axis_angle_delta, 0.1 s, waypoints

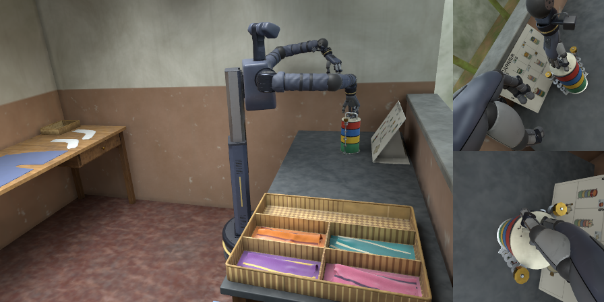R 552 -23 1012, -33 -36 -87, 59 64 -49, 0, tips 64 95 79, 23 80 105, 5 84 111, -14 78 106, -24 37 54. L 539 242 1222, 0 0 -100, -57 82 0, 46, tips 15 -16 124, 23 -77 126, 6 -77 125, -10 -40 66, -22 -39 59. Base. Camera -106 -2141 1630, -4 94 -34, 100 1 -8

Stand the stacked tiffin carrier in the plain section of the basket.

right position: -0.2 -0.2 0.4; rotation: -0.71 0.70 0.01 5.8; gripper: 0.1; thumb: 0.0 0.0 0.0; index: 0.0 0.0 0.0; middle: 0.0 0.0 0.0; ring: 0.0 0.0 0.0; little: 0.0 0.0 0.0
left position: 0.0 0.0 0.0; rotation: 0.04 0.63 -0.78 0.4; gripper: 4.6; thumb: 0.0 0.0 0.0; index: 0.0 0.0 0.0; middle: 0.0 0.0 0.0; ring: 0.0 0.0 0.0; little: 0.0 0.0 0.0
base: 0.0 0.0 0.0
